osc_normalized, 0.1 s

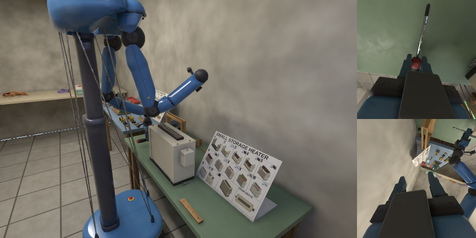R 468 -154 494, 28 83 -47, -86 0 -50, 60. L 274 170 53, -4 1 -100, -2 -100 -1, 26. Base. Camera -234 -1171 708, 49 81 -32, 86 -51 0

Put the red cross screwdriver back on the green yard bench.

[0.000, 0.000, 0.000, 0.000, 0.000, 0.000, -0.27, 0.002, -0.002, -0.062, 0.000, 0.000, 0.000, 1.00, 0.000, 0.000, 0.000]
